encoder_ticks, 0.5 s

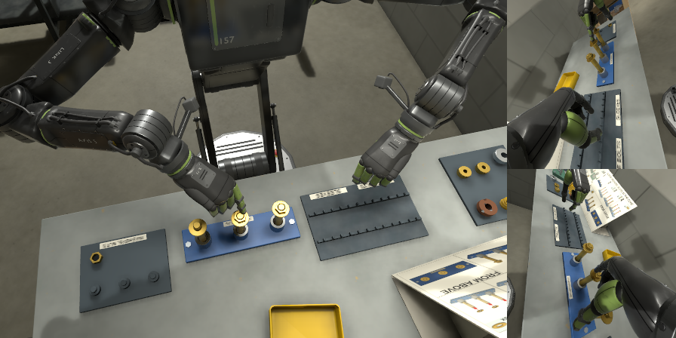R joints 62 56 -61 124 73 -65 12, 415 -130 144, 1 2 -100, 61 79 2, 70, tips 15 -12 123, 12 103 124, 6 43 74, -10 40 66, -22 39 59. L joints 98 68 -108 118 97 -44 -15, 419 204 123, 0 0 -100, -50 87 0, 19, tips 15 -23 124, 15 -71 125, 6 -43 74, -10 -40 65, -21 -39 60. Torso joints 439. Base. Camera 693 -129 786, -46 12 -88, 23 97 1
2753,2685,1356,3464,2874,1304,2186,70,15,-12,123,12,103,124,6,43,74,-10,40,66,-22,39,59,3168,2822,823,3385,3156,1550,1874,19,15,-23,124,15,-71,125,6,-43,74,-10,-40,65,-21,-39,60,439,0,0,2048

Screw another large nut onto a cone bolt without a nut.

2752,2695,1361,3407,2913,1306,2117,67,16,-12,123,15,98,126,6,43,74,-10,40,66,-21,39,60,3168,2821,823,3385,3156,1550,1873,19,15,-23,124,15,-71,125,6,-44,74,-10,-40,65,-21,-39,60,439,0,0,2048
